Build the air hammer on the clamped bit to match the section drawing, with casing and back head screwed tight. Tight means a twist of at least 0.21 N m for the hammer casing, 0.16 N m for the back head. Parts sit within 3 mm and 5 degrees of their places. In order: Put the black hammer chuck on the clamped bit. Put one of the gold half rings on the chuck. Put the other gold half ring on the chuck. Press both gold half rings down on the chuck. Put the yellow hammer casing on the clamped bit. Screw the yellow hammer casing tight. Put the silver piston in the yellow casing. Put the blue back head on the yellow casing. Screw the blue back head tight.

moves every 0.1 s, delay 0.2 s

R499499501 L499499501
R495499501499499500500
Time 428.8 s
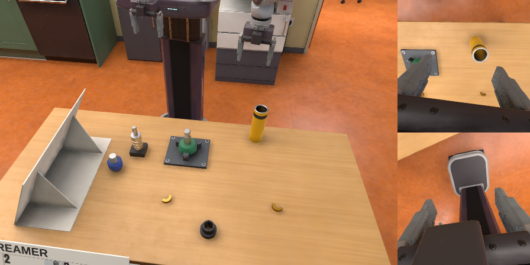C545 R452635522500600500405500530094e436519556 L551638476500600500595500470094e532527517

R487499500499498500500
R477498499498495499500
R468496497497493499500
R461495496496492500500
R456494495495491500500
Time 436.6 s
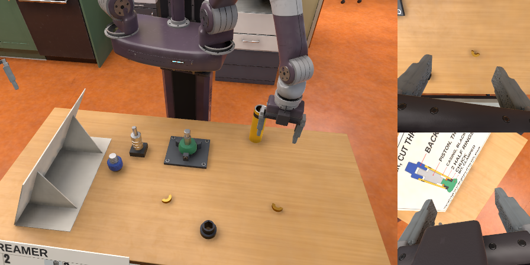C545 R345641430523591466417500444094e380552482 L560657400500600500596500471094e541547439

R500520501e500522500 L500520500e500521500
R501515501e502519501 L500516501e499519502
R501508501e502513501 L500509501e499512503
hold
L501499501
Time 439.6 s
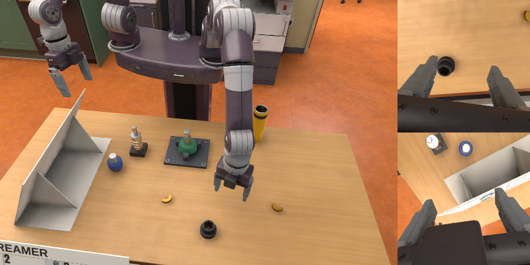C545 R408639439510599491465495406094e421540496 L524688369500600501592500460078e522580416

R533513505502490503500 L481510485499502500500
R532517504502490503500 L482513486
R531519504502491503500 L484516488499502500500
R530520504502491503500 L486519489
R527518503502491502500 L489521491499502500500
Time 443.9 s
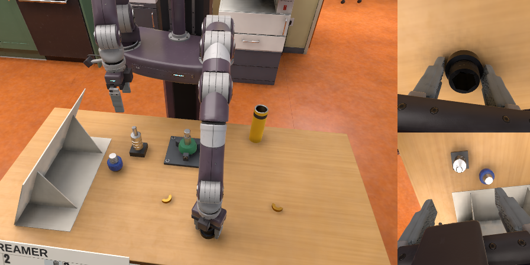C545 R437655442500600500496500400094e432544486 L509722357501600500589499454054e513616408

hold
hold
hold
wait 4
L500492502500499500500
L500483502500498500500
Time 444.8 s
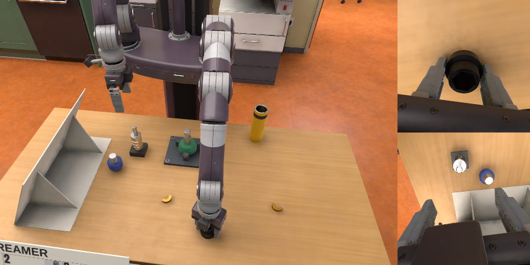C545 R437655442500600500496500400094e432544486 L509722357501600499589499454054e513616408

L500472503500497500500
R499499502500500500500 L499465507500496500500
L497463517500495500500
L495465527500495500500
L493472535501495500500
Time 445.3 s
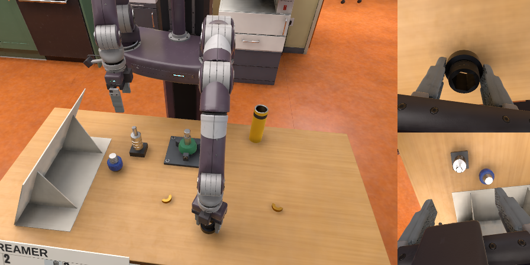C545 R437655442500600500496500400094e432544486 L509711359500600499591499459054e513601410

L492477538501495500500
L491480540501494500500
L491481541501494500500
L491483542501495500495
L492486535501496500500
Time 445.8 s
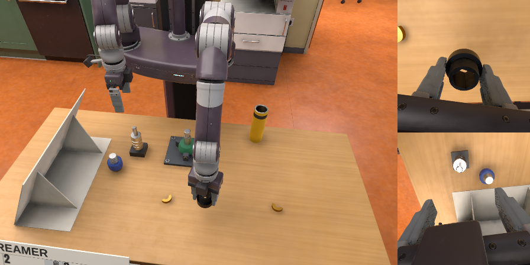C545 R437655442500600500496500400094e432545486 L506698377500600499595499468049e510581418

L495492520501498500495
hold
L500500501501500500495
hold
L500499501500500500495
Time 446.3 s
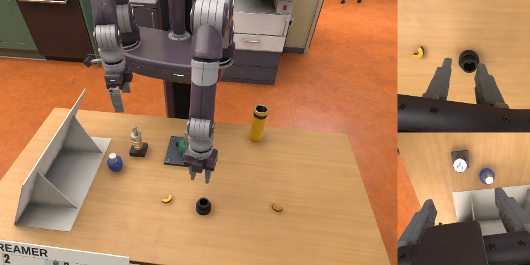C545 R437655442500600500496500400094e432545486 L503694388501600499596499472033e508575422

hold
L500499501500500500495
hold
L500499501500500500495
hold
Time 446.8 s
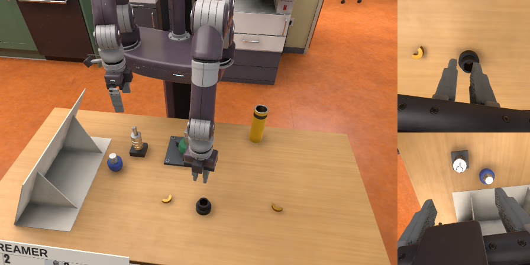C545 R437655442500600500496500400094e432545486 L503694388501600500596499472023e508576422

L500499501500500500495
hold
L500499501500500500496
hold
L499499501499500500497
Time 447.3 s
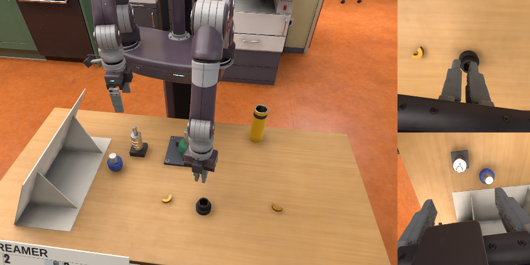C545 R437655442500600500496500400094e432545486 L504694388501600500596499472008e508576422

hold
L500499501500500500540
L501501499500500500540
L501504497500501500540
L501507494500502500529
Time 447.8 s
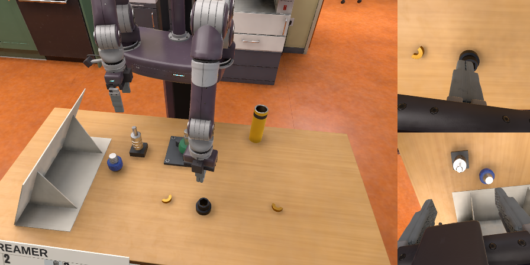C545 R437655442500600500496500400094e432545486 L503694388501600499596499472027e508576422

L502510491500503500500
L503512489500503500500
L504514489500503500500
L504515489500503500500
L503516490500503500500
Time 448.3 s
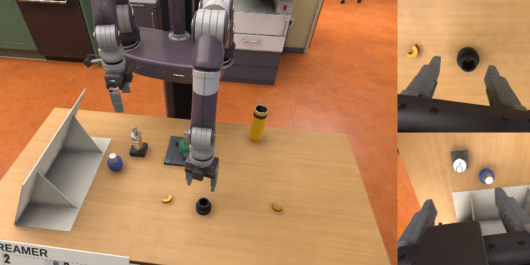C545 R437655442500600500496500400094e432545486 L505700383501600500595500468070e509583418

L502517492499503500500
L502518494499503500500
L501519496
L500519498499501500500
L500519500
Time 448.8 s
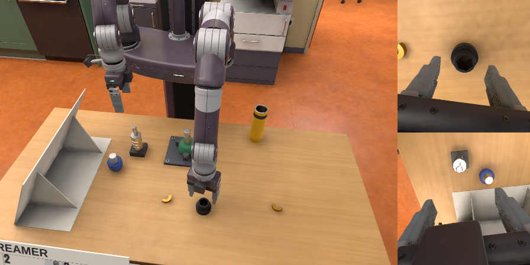C545 R437655442500600500496500400094e432545486 L506709379500600500593500463070e510593414

L499519501
L499517501
L499514501
L500511501
L500508501
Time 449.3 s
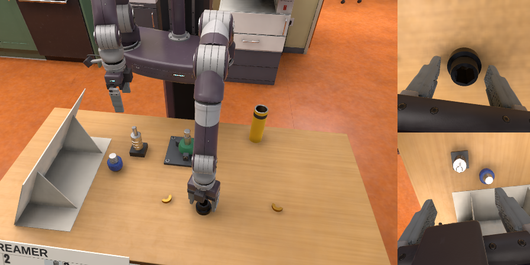C545 R437655442500600500496500400094e432545486 L506719378500600500593500463070e509601412

L500504501
hold
hold
L500499501500501500460
L500499501500501500460
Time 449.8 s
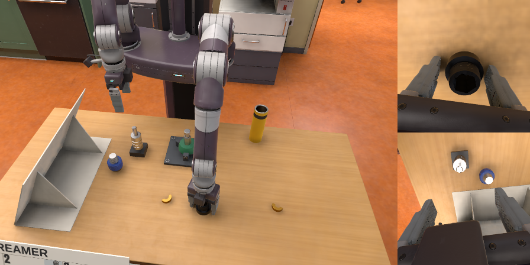C545 R437655442500600500496500400094e432545486 L506722378500600500593499463070e509604411

L500499501500500500460
L500499501500499501490
L500499501500500500490
L500499501500500500490
hold
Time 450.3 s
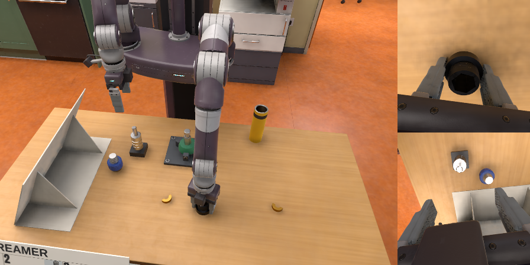C545 R437655442500600500496500400094e432545486 L506722378500600500593500462053e510604411

hold
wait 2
L500496501
L500493501
L500489500
L499488501
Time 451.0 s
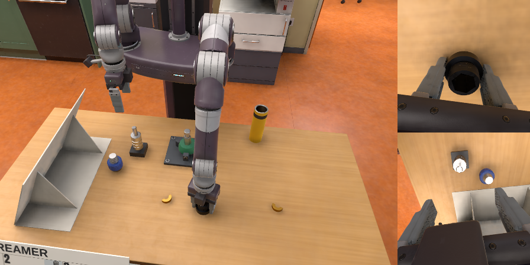C545 R437655442500600500496500400094e432545486 L506721378500600500593500462053e510603412

L499488501
L499490501
hold
L500497500
L500497500
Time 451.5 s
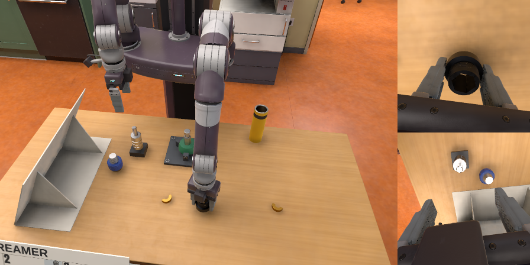C545 R437655442500600500496500400094e432545486 L506717378500600500593500462053e510599412

hold
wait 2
L500494501
L500488502500499500500
L500482504500497500500
L500478506500497500500
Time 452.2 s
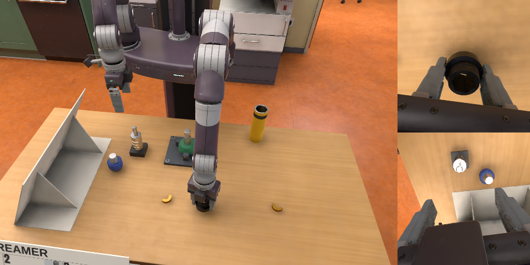C545 R437655442500600500496500400094e432545486 L506716378500600500593500463053e510597413

L498477511500497500500
L497477516500496500500
L496479521500495500500
L495479523501496500500
L494481524501496500500
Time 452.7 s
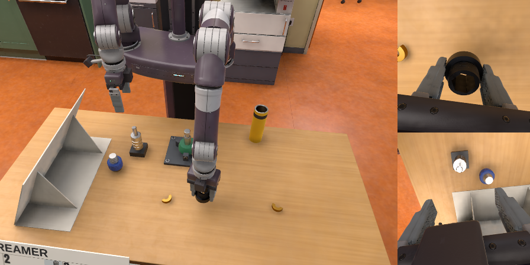C545 R437655442500600500496500400094e432545486 L505706383500600499595500469053e509585417

L494483524501496500500
L494484525500496500500
L493484526500496500500
L493483525500496500500
L493484525501496500500
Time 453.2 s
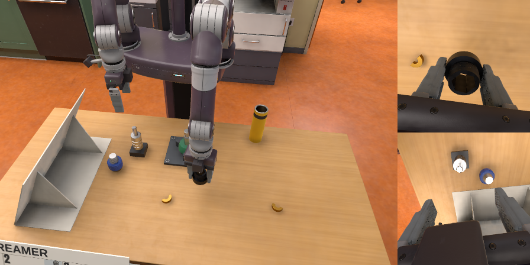C545 R437655442500600500496500400094e432545486 L503697396500600499597500476053e507574424

L493484525501496500500
L493485525501496500500
L493486526500496500500
L493487526500496500500
L492488527501496500500
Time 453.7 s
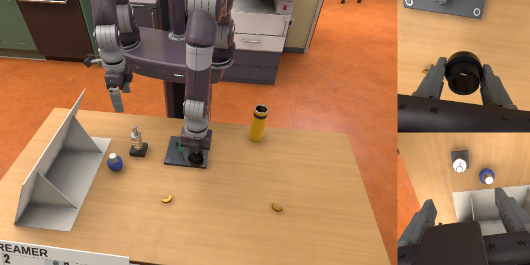C545 R437655442500600500496500400094e432545486 L499689410500600499599500484053e504566433

L492490528501496500500
L492493529500496500500
L493496529500496500500
L493498529501496500500
L493500528501496500500
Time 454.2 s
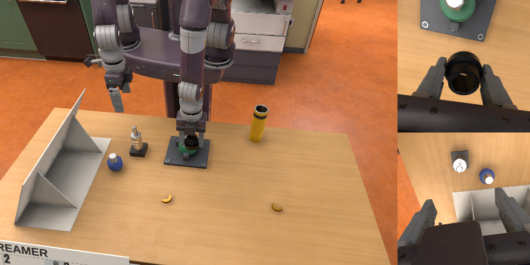C545 R437655442500600500496500400094e432545486 L495685422500600499600500491053e501560441

L494501528500496500500
L495502527500496500500
L495501525500496500500
Re500499500 L495501521500497500500e495502515
L497501517500498500500
